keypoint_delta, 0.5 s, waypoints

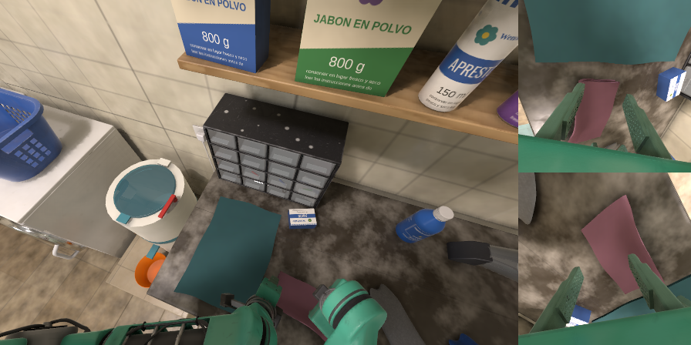R 171 664 11, 6 99 8, -72 10 -69, 71. L 28 669 37, 20 92 35, 45 -40 80, 60. Base. Camera 750, 0 85 53, 100 0 0

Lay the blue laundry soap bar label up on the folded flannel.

R505496587503507492451493522 L494473553488526479468503441 B500500500
